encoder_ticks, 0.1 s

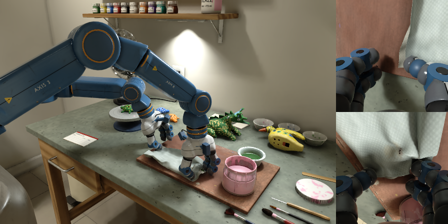R joints 2 54 -33 73 2 48 -1, 551 -396 35, 0 -11 -99, 94 -35 4, 41, tips 0 -31 115, 15 34 117, -15 31 116. L joints -3 93 69 53 -97 63 66, 619 -190 42, 30 -30 -91, -95 -17 -25, 30, tips 0 27 116, 15 -25 117, -15 -26 118. Torso joints 132. Camera -23 -741 491, 72 59 -37, 63 -78 -1
2071,2658,1677,2879,2066,2597,2040,41,0,-31,115,15,34,117,-15,31,116,2012,3111,2829,2654,950,2768,2804,30,0,27,116,15,-25,117,-15,-26,118,132

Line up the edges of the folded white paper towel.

2072,2661,1678,2877,2067,2594,2040,37,0,-29,114,15,32,117,-15,29,116,2011,3114,2827,2651,948,2766,2803,32,0,30,117,15,-26,117,-15,-25,118,132
